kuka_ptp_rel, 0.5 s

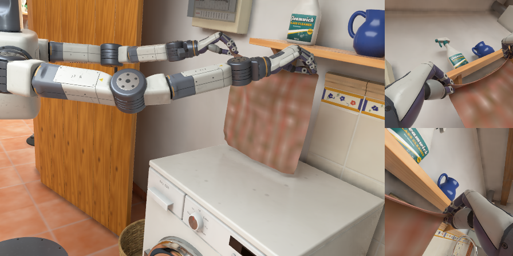R joints 86 27 -47 30 -33 -10 83, 904 -445 1241, 90 -22 -38, 36 -10 93, 0, tips 13 41 125, 23 50 125, 4 52 126, -12 47 122, -28 49 110. L joints 89 0 -74 54 -18 -27 91, 806 -142 1242, 84 -39 -38, -34 16 -93, 0, tips 16 -43 125, 23 -52 126, 4 -47 126, -12 -45 121, -28 -49 109. Torso joints 649. Base. Camera 203 -1236 1361, 37 87 -33, 93 -36 11

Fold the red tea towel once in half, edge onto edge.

R: PTP_REL {A1 -5.01, A2 3.07, A3 0.94, A4 6.85, A5 -2.10, A6 -2.32, A7 2.81}
R: GRIP(0.1)
L: PTP_REL {A1 -3.66, A2 0.74, A3 0.83, A4 3.32, A5 -4.24, A6 -1.87, A7 1.16}
